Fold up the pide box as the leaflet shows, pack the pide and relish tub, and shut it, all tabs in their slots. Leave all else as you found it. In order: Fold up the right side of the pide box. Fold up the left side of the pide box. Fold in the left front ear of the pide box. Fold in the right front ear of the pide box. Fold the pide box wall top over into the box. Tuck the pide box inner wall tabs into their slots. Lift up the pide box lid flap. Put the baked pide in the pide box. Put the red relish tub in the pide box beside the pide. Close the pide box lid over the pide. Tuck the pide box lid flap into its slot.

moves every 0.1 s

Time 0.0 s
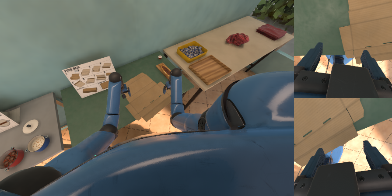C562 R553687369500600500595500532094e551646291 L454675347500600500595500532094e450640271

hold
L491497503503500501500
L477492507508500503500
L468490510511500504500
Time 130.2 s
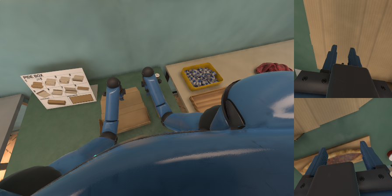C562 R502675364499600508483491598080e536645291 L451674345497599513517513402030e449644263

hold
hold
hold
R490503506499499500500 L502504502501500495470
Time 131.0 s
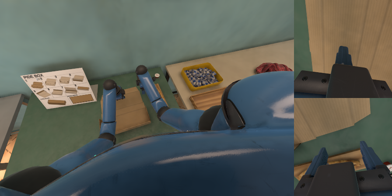C562 R491679369500600504478496597080e530641298 L454678347514597518521514403000e447645261

R477508511498496500500 L504508505503499489500
R478508510498497500500 L504508505503499489500
R479508511498497500500 L505508505503499490500
R478507511498497500500 L504508505503499490500
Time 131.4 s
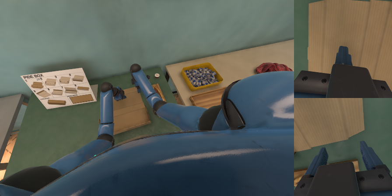C562 R481683374500600500473500596080e523635306 L455682350529593522525515404000e445645259

R477506511497497500500 L504508505502500489500
R477508512497497500500 L503508506502499489500
R477510511498497500500 L503507506503499490500
R480512506 L503508505503499490500
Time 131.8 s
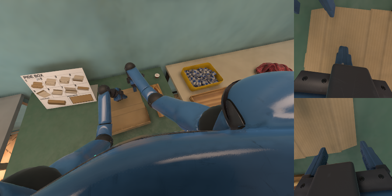C562 R471687379501600496469504595080e516626314 L457686352544586526528514405000e443646258

R483514501499500500500 L503508505503499489500
R484515500 L503508504503499489500
R485514501500500500500 L503509505503500490500
R490513500 L505513505503501491500
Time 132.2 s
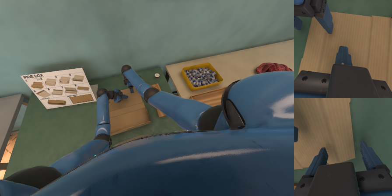C562 R464694379502600495469505595080e510619318 L458690355557576530531514406000e441645259

R495512499500500500500 L506514505503501493500
R498507499 L504509503502500496500
hold
L500500500
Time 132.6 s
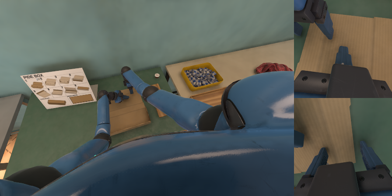C562 R463696379502600495469505595080e508617319 L460694356561573531531514406000e441645259

hold
hold
hold
L500503499
L500508499
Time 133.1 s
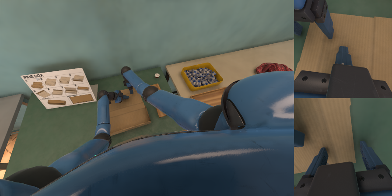C562 R463696379501600495469505595080e508617319 L460694356561573531531514406000e441645259

L500510500
L500508500
L500510499499500500500
L500512499
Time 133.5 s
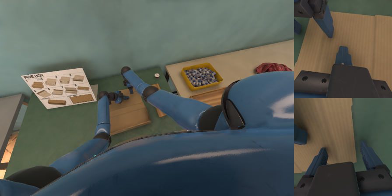C562 R463696379501600495469505595080e508617320 L459696357562572532531515406000e440645261

L500513499
L500514499
hold
L500515499
hold
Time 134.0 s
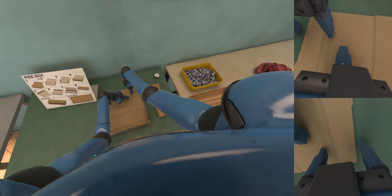C562 R463696380501600495469505595080e508617321 L459696357563571532531515406000e440645262

hold
R500504499
R501506495500499499500
R501506495
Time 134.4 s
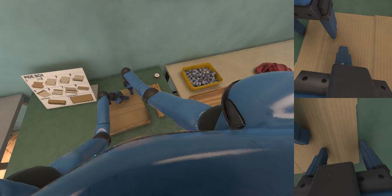C562 R463697378502600496468505595080e508619319 L459696357563571532531515406000e440645262

R500504497
R500504498
R500503500
R500502501
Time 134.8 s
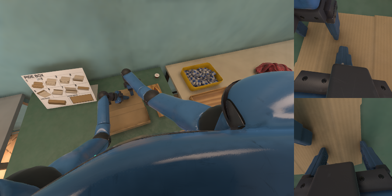C562 R464698376502600496468505595080e509622317 L459696357563571532531515406000e440645262

hold
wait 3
R499503503
R499504504
hold
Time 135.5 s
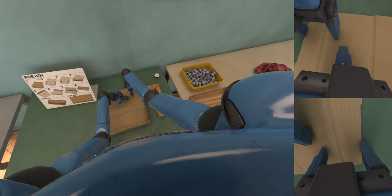C562 R464698377502600496468505595079e509621317 L459696357563571532531515406000e440645262

hold
R500502503
R500500504
R498499506
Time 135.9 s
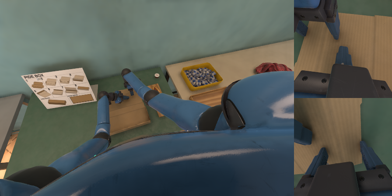C562 R464697377502600496468505595080e509622317 L459696357563571532531515406000e440645262

R496500508
R497502507
R498504505
R499505503
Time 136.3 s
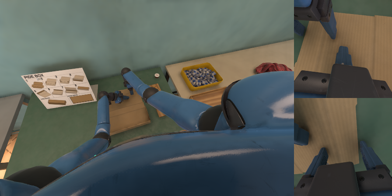C562 R463698378502600496468505595080e508618320 L459696357563571532531515406000e440645262

R499504502
hold
hold
R499503502499500500500
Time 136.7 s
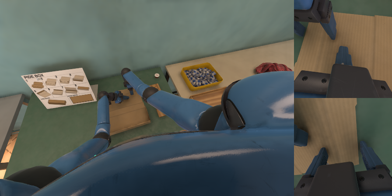C562 R463698378502600495468505595080e508618320 L459696357563571532531515406000e440645262

R499504501
R500503499498500500500
R501503497
R501504496499500499500
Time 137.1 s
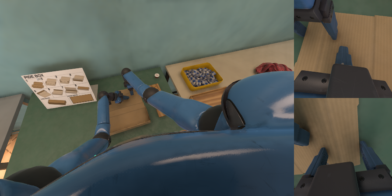C562 R464698377502600495468506595080e508619319 L459696357563571532531515406000e440645262

R502504495
R502504494
R503504493
hold
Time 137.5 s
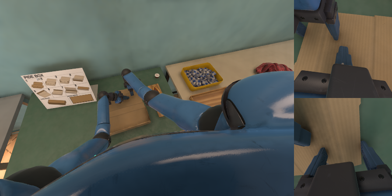C562 R464698376502600496468504595082e510622316 L459696357563571531531514406000e440645261

L500515500
L500514500
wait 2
R503502494
R503501493495500499500
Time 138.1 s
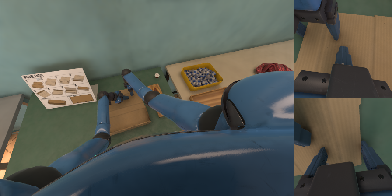C562 R464698376501600497468504595082e510623316 L459696357563571531531514406000e440645261

R503500493
R502498493496499498500
R502496493495499498500
R502495492494500498500
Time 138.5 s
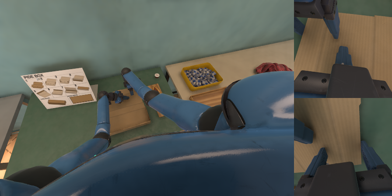C562 R464695376502600494468506595082e510622316 L459696356563571531531514406000e440645261

R503495491494500498500
R503494490494499498500
R504494489493499497500
R504496488493499497500
